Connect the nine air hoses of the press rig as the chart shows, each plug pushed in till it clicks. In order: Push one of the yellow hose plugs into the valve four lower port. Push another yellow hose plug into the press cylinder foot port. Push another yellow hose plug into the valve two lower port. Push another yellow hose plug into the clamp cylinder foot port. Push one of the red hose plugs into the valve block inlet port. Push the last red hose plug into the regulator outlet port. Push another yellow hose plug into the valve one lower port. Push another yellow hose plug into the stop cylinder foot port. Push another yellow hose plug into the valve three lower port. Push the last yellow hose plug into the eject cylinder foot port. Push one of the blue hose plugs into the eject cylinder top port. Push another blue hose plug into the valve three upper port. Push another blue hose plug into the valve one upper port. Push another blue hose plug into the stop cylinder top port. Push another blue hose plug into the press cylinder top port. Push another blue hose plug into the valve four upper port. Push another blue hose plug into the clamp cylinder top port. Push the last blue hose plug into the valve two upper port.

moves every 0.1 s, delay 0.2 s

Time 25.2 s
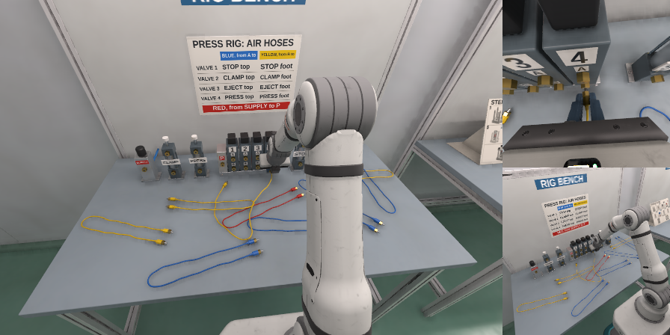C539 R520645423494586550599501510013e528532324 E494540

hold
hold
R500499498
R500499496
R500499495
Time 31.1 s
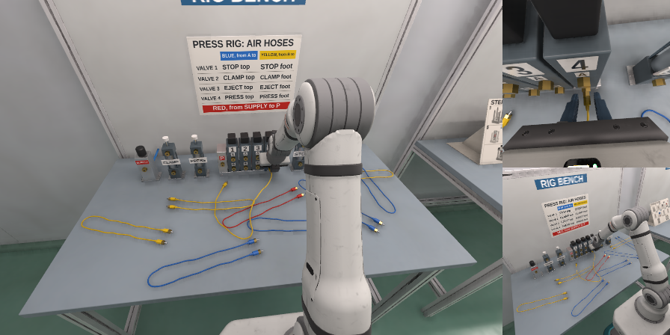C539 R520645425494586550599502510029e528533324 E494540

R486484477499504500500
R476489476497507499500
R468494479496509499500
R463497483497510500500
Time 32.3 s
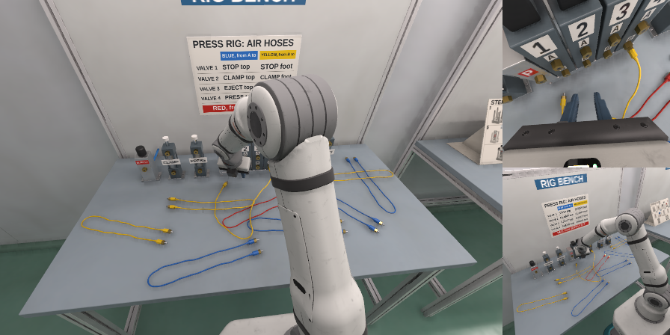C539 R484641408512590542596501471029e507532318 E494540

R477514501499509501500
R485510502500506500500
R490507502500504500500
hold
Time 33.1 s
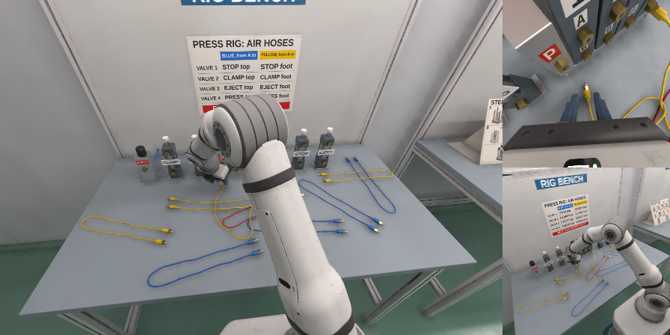C539 R470648409519591538589501454029e498539324 E494540

hold
R500503500500499500500
R501506501500498500500
R502510502500497500500
R503512503500496500500
R502511503500496500500
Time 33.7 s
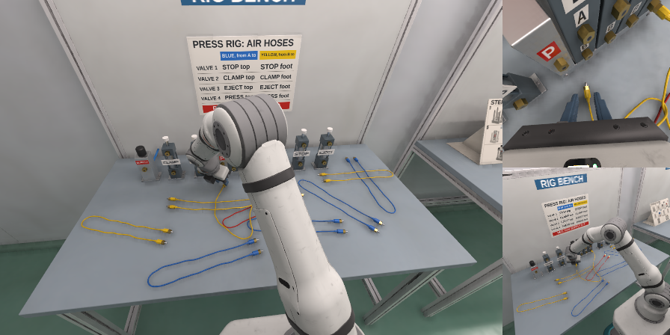C539 R470650409518591538590501456029e498540325 E494540

R502508502500497500500
R502505501500498500500
R501503501
R501502501
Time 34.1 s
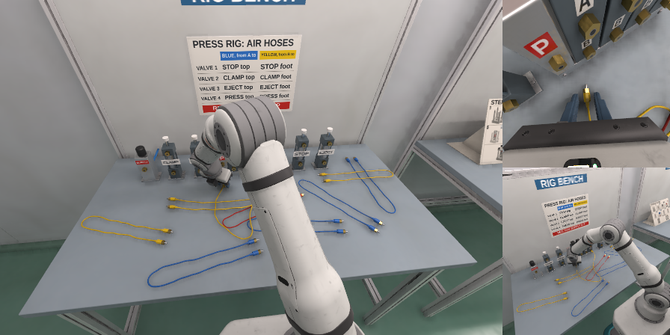C539 R471655410516591539592501460029e498542327 E494540

hold
R500500500
R499499500500500500471
hold
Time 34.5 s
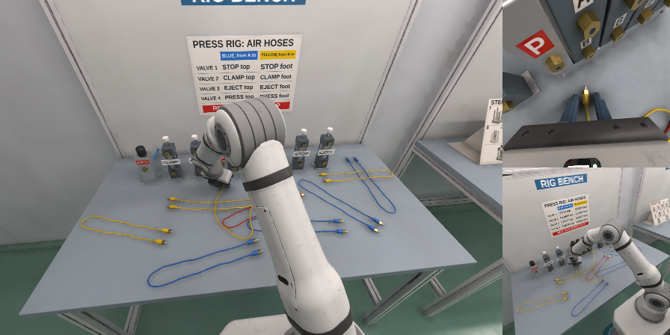C539 R472655411516591539592501461029e498542327 E494540

R500500499
hold
hold
hold
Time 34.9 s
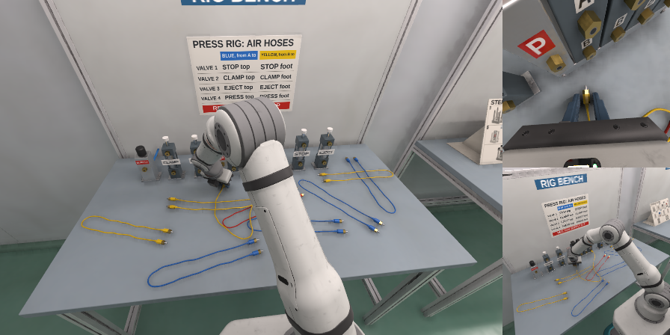C539 R471655410516591539592501461015e498542327 E494540

hold
hold
hold
hold
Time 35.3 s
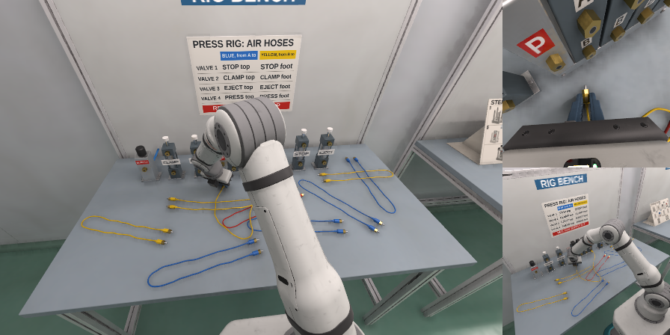C539 R471655410516591539592501461012e498542327 E494540

R500495500500499500500
R499489499500498500500
R497482498500496500500
R494478497500493500500
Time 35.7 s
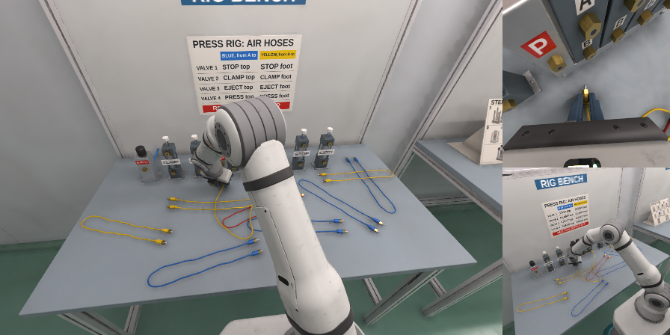C539 R471653410515591539593501462012e498541326 E494540

R487480496500490500500
R480484495500488500500
R476489495500487500500
R474492495499487501500
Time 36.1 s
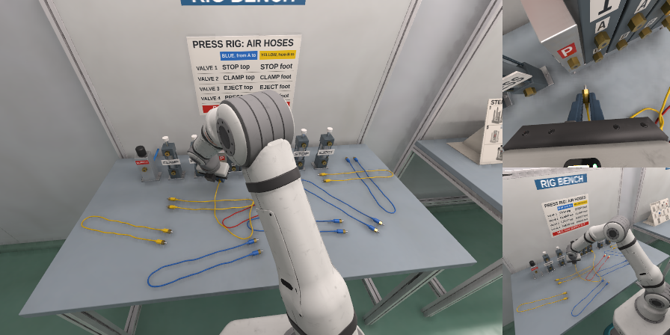C539 R466645409510591541597501475012e499537322 E494540

R474494495499487501500
R475497496500487500500
R475499499500487500500
R477502504500488500500
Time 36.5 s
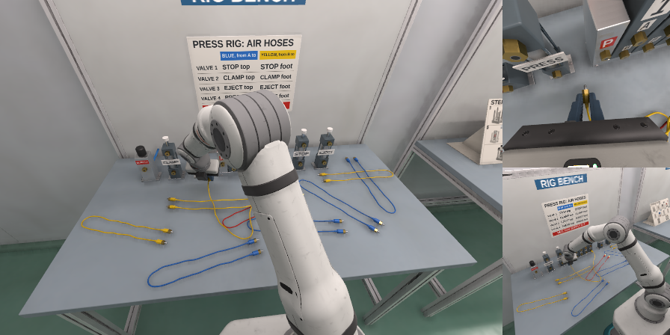C539 R455643407501591541600501495012e497537320 E494540

R483504509500492500500
R488504511500495500500
R492503509500496501500
R496502505
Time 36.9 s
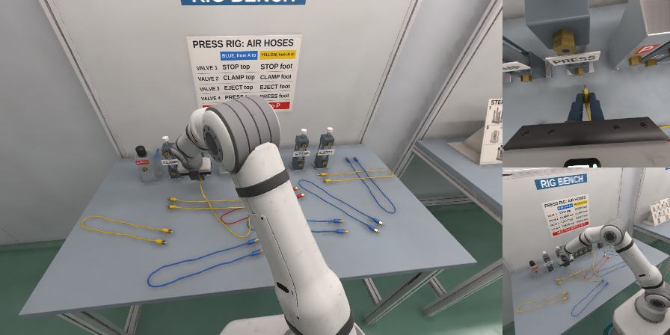C539 R447644410496591541600501508012e494540322 E494540

R499500503
R500500501
hold
hold
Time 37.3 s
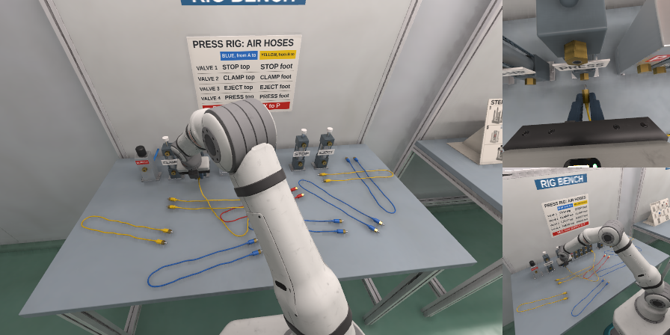C539 R446645412495591541600501510012e494541324 E494540

hold
hold
R500501502
R499501505501499499500
R499501506
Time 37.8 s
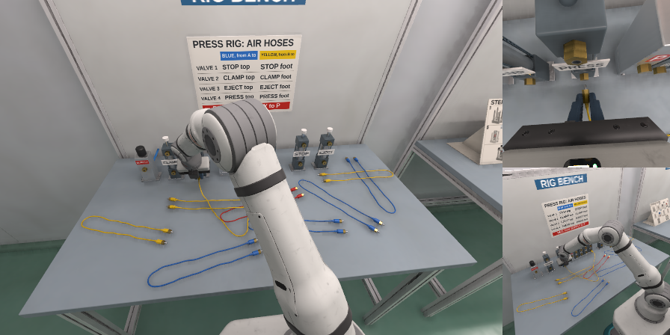C539 R446645412495591541600501510012e493541324 E494540

R500500504
R501500503
R500500504
R500500505
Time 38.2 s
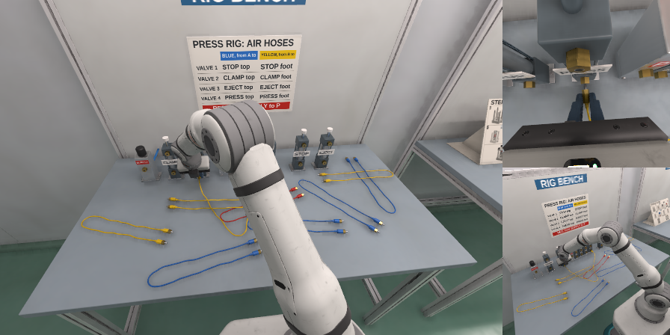C539 R446645414495591542599500511012e493542325 E494540

R500500505
R500500504
hold
hold
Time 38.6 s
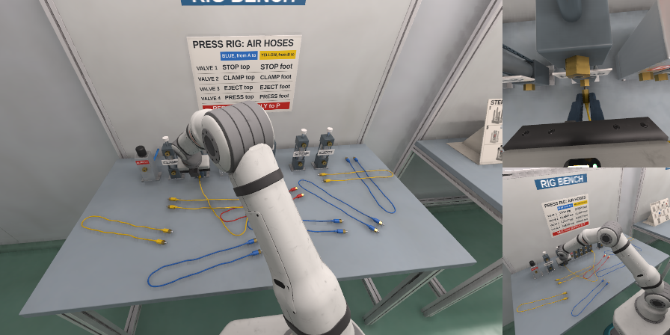C539 R445645415495591541599500511012e493543326 E494540

R500499505
R500499506
R500499507
R499499508
R499500508
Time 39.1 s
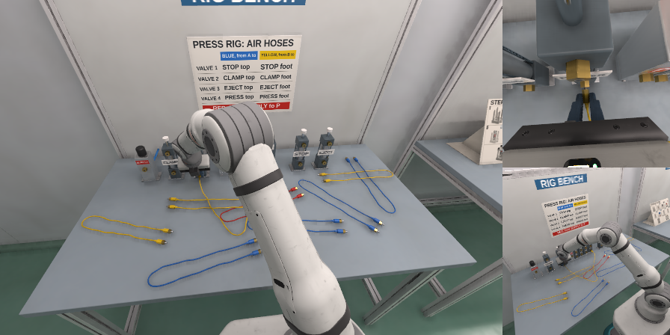C539 R445645416495591541599500511012e493544327 E494540

R499500506
R499500506
hold
hold
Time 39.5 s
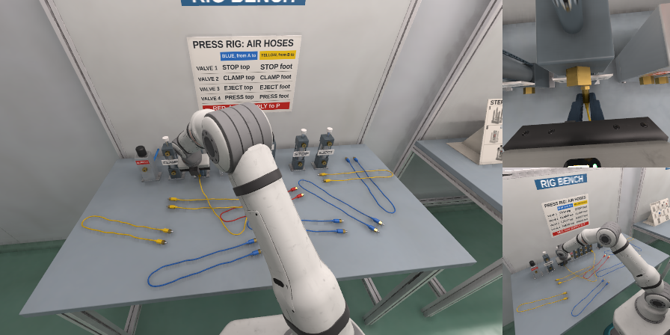C539 R445645417496591540599500510012e492544327 E494540

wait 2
R499500503
R499500501
R500500499
R500500498
R500500497
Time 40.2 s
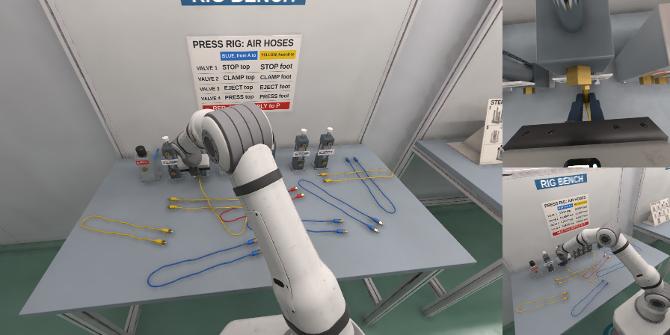C539 R445645417495591541599500510012e493544326 E494540

hold
hold
hold
hold
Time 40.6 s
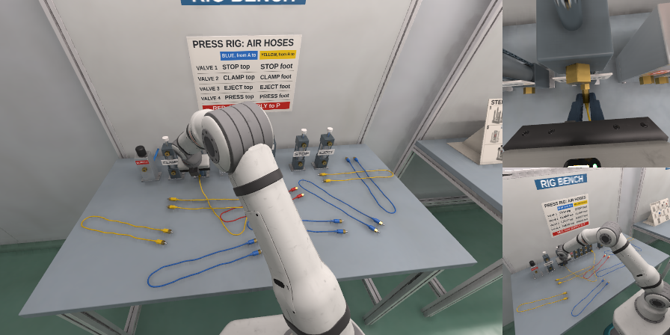C539 R445645416495590542599501511012e493543326 E494540

hold
hold
hold
R499500498499500500516
R499500499
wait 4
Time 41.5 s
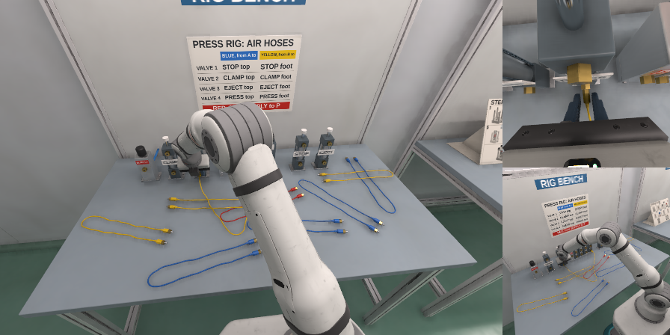C539 R445645416495591542599501510028e493544326 E494540

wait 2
R501492496
R502485491
R500482482500497500500
R497484477500492500500
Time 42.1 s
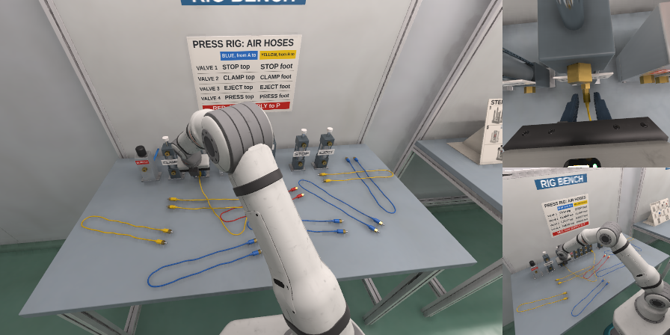C539 R445643415495591542599501511028e494542324 E494540

R493489478500488500500
R491495482500485500500
R490499486500483500500
R489498488500483500500
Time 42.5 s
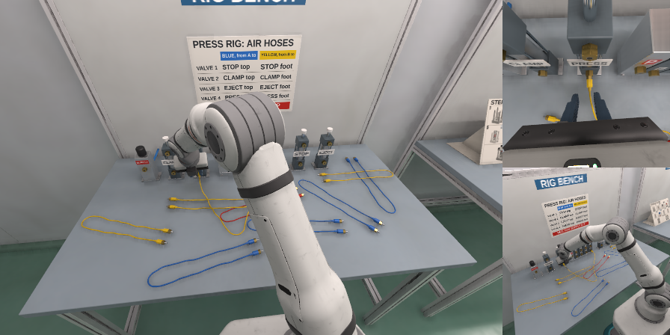C539 R443637407489591541597501524028e496536318 E494540

R489498489500483500500
R489499489500483501500
R490499490500483501500
R491499492500483500500
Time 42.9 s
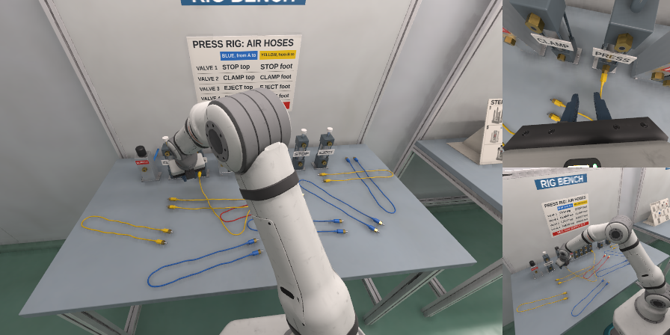C539 R439637401479591537588500548028e498534316 E494540

R491501493499483500500
R492502493499483500500
R492503493500483500500
R492505493500482500500
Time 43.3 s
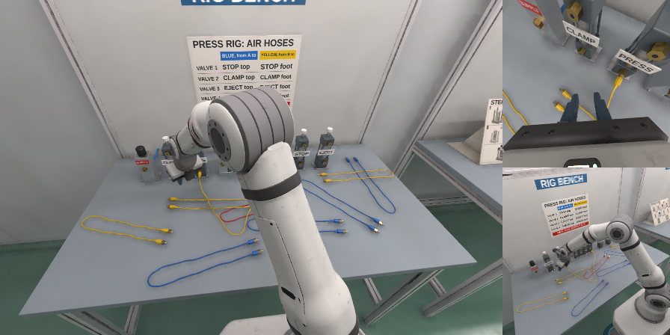C539 R434637398470591530573501568028e498534316 E494540

R492507493500482500500
R492508493500483500500
R492509493500483500500
R493511494500483500500
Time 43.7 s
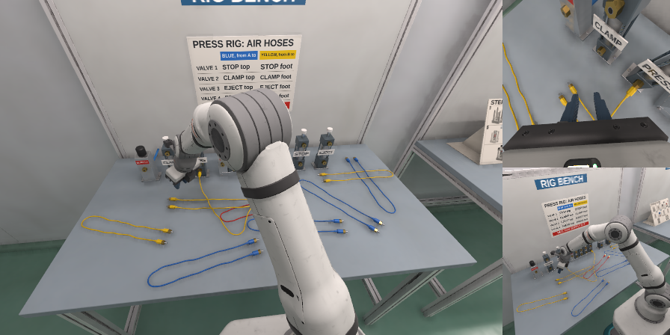C539 R431640395464591521553501585028e497536318 E494540

R493512495500483500500
R494511496500483500500
R495511496500486500500
R496509497500489500500
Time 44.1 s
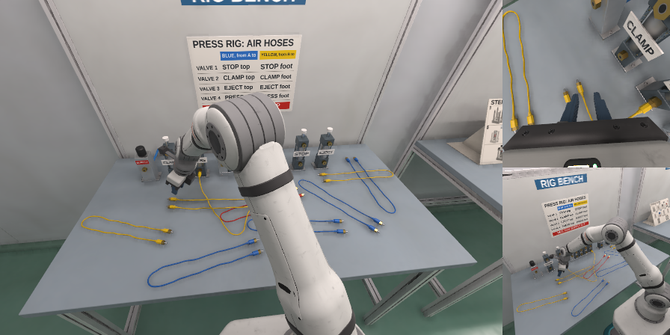C539 R427644393460591512529501596028e495539322 E494540

R498507498500492500500
R499505499500495500500
hold
R500501499
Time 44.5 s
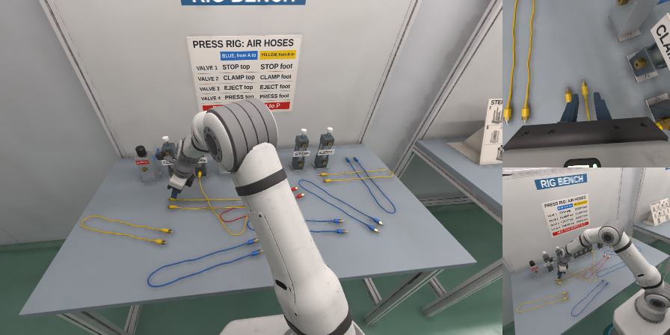C539 R426648392458591505514501599028e494542325 E494540

hold
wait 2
R499501500
R498504500500499500500
R497507500
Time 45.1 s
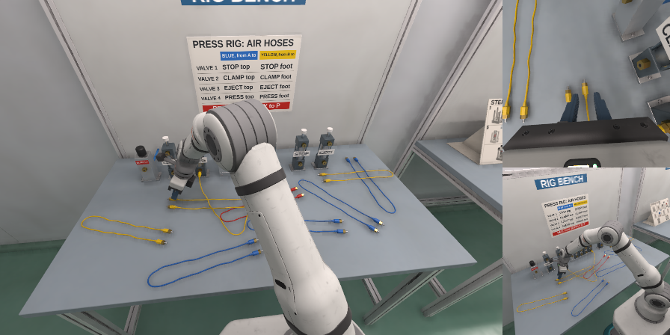C539 R426649392458591505513501599028e494542325 E494540

R496508500500499500500
R495509500
R494509501500499501500
R495508501
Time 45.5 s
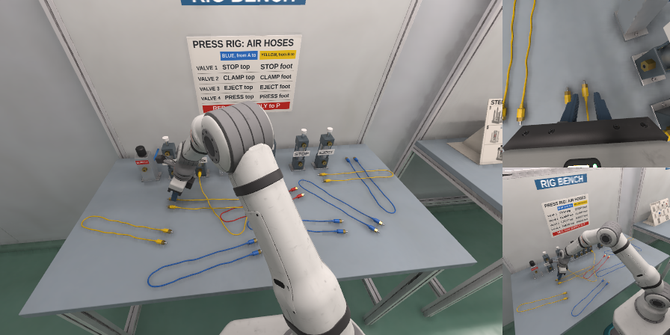C539 R424652392459591504512501599028e492544326 E494540

R496506501500499500500
R497503501
R498502501
hold
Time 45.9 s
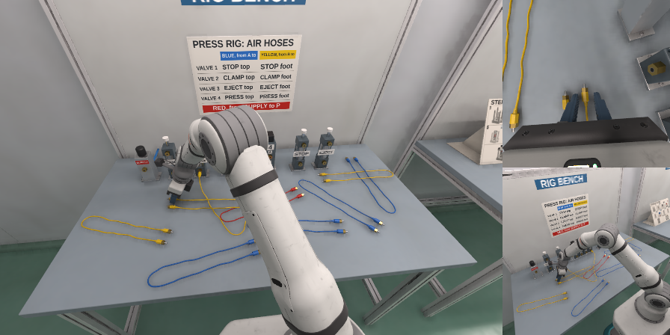C539 R422655392458591504511501599028e490546328 E494540

hold
R500500499500500500472
hold
hold
hold
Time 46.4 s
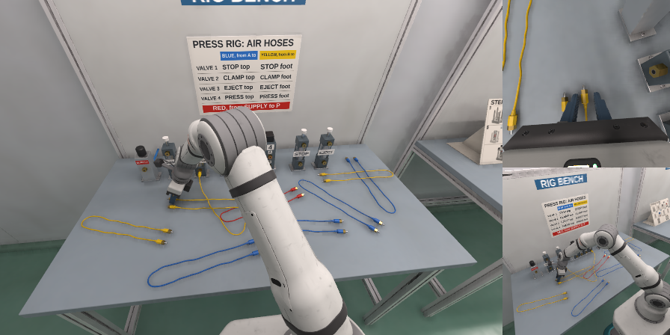C539 R422655392458591504511501599028e490547328 E494540

hold
hold
hold
hold
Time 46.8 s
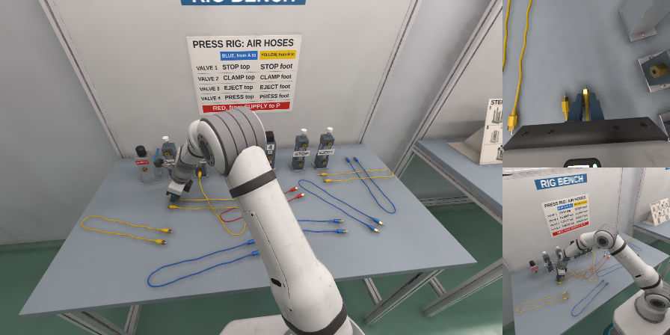C539 R422655392458591504511501599012e490547328 E494540

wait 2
R502491501500502500500
R505482502500505500500
R512474502500510500500
R519471503500515500500
R525475505500517500500
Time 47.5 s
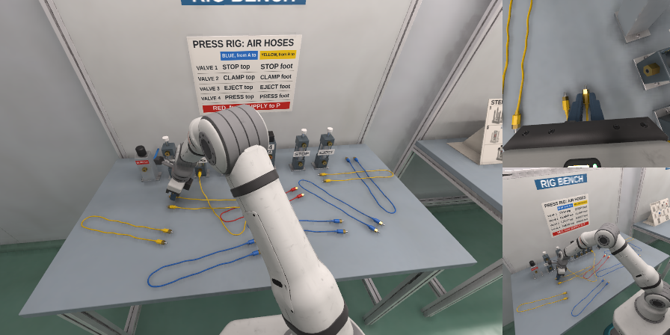C539 R423650393458591506516501599012e493543325 E494540

R529482505500517500500
R531488506500518500500
R533490506500518499500
R533490506500518499500
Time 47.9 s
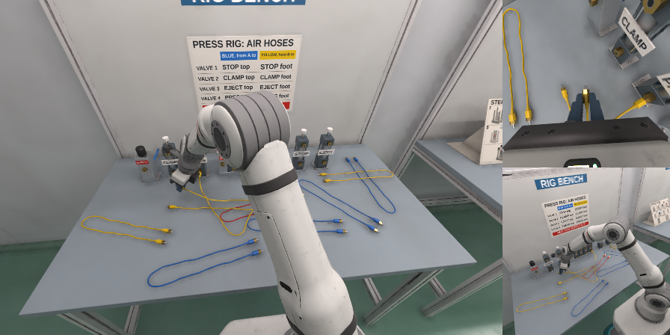C539 R435641395461590516540501592012e501535319 E494540

R533491506500518500500
R535491507500518500500
R535492509500518500500
R535495509500518499500
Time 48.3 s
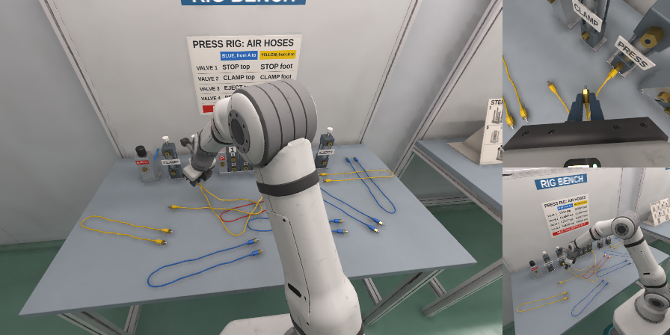C539 R449637397466590526563501577012e507530314 E494540

R534499508500518499500
R531501507501518500500
R529502507501518501500
R528504508501518501500
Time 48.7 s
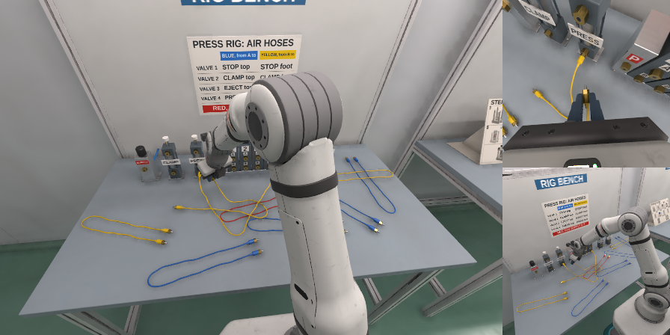C539 R465635401475591534582501557012e512528312 E494540

R528506509502518500500
R528507510502518500500
R528508511502518501500
R532512515502517500500
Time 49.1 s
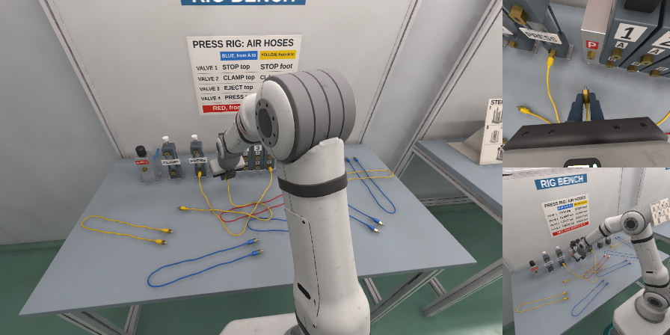C539 R477637404484589542594501533012e514527312 E494540

R535514518502514500500
R529512520502508500500
R520509520501503500500
R511506516
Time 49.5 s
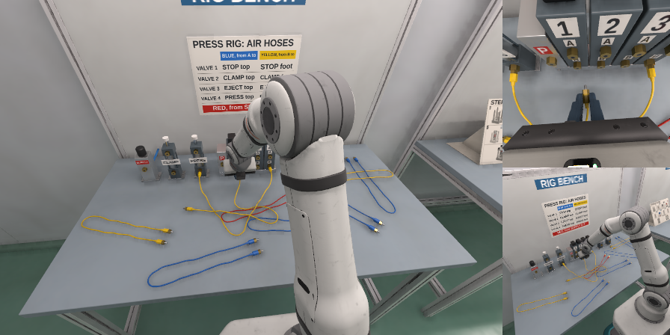C539 R491643411493588547599501512012e516530318 E494540

R506504511
R503501505
hold
hold
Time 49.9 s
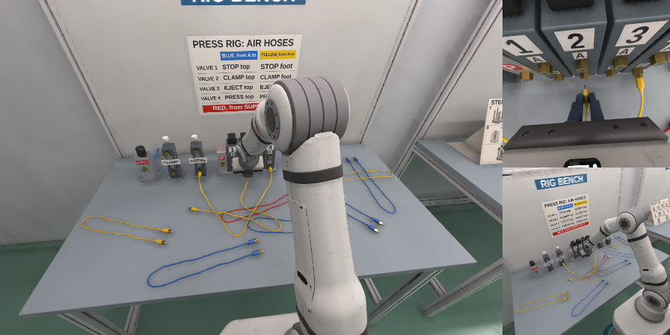C539 R495645417494588547599501510012e517532322 E494540

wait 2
R497499503
R496499506
R496499506499501500500
R498499504
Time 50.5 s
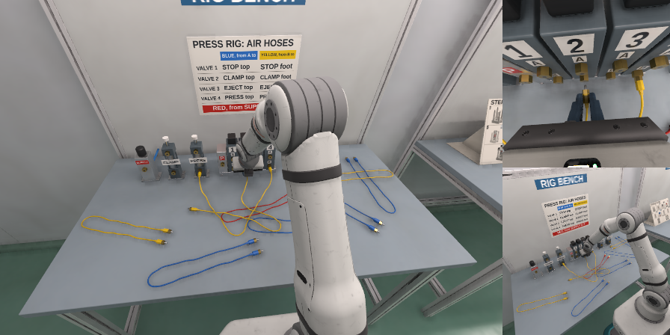C539 R494645418494588547599501510012e517533323 E494540

R499499504
R500500504
R499500506
R498499507
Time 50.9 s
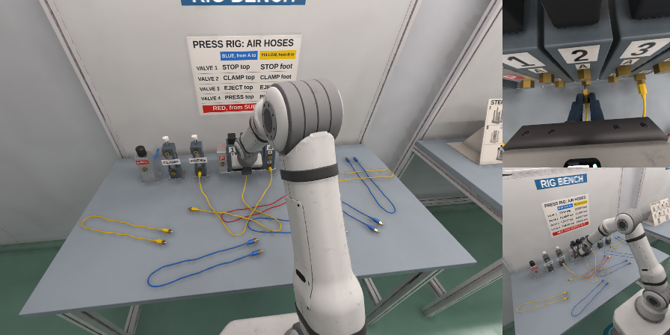C539 R494645420495589546600501509012e516533324 E494540

R497498505
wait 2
R497499506
R497499508
R497499509
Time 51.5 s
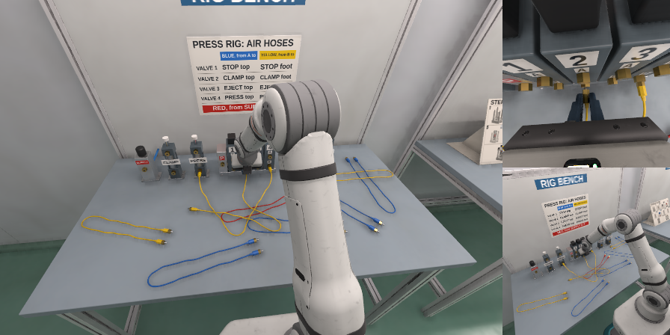C539 R494645421495589545600501509012e516534325 E494540

R497499508
R497499508
hold
hold
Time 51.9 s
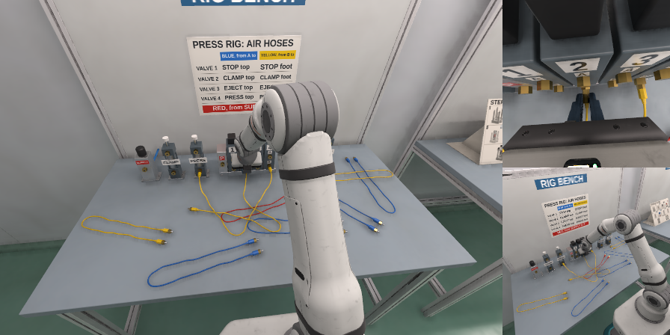C539 R494645422495589545600501509012e516535326 E494540

hold
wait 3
R497499505
R497499502
R497499501
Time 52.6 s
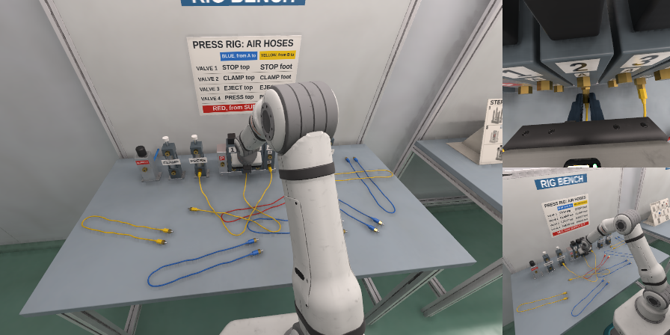C539 R494645422495589545600501509012e516535326 E494540

R497499499
hold
R498499498
hold
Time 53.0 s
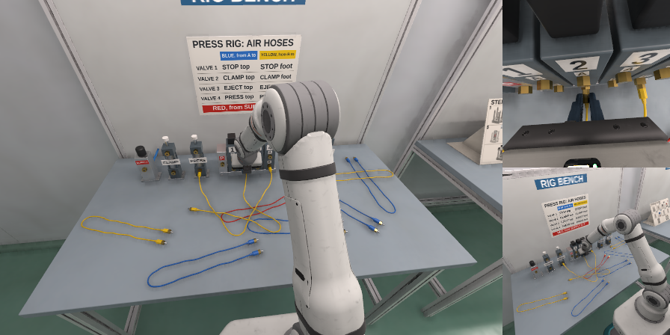C539 R494645421495589546600501509012e516534325 E494540

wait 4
R499500497
R500500496
R501500496500499500500
hold
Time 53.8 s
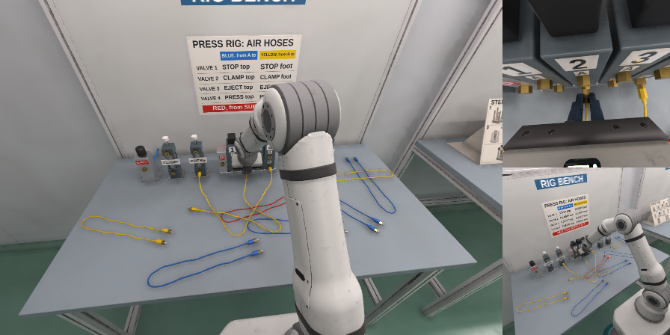C539 R494645421495588547600501509012e516534324 E494540

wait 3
R501500497
R500500498499500500516
R500501499
hold
